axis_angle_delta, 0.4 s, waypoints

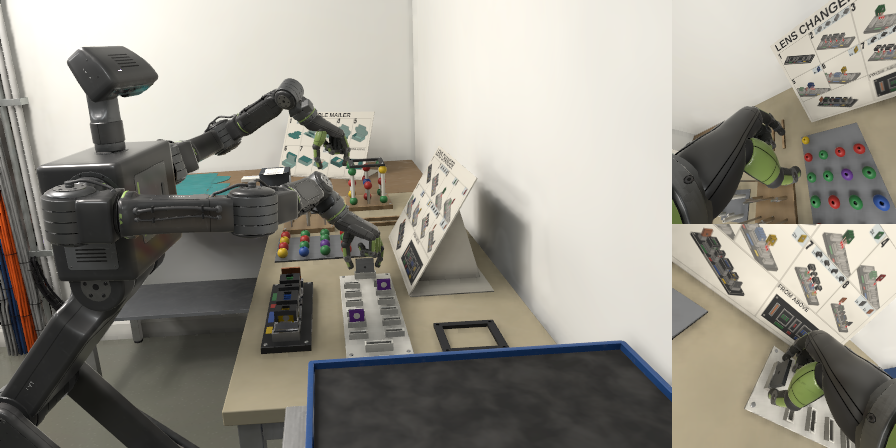R 534 158 44, 0 1 -100, 99 12 0, 32, tips 15 14 124, 15 79 125, 6 44 74, -10 40 66, -21 40 59. L 441 431 238, 0 -1 -100, -91 -41 0, 37, tips 15 -11 124, 15 -82 125, 7 -44 74, -10 -40 66, -22 -39 59. Base. Camera 621 -1191 558, -11 95 -29, 99 9 -6

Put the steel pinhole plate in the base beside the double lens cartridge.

right position: 0.1 0.0 0.0; gripper: 1.1; thumb: 0.0 0.6 0.0; index: 0.0 -0.8 0.0; middle: 0.0 0.0 0.0; ring: 0.0 0.0 0.0; little: 0.0 0.0 0.0
left gripper: 3.7; thumb: 0.0 0.0 0.0; middle: 0.0 0.0 0.0; ring: 0.0 0.0 -0.1; little: 0.0 0.0 -0.1
base: 0.0 0.0 0.0
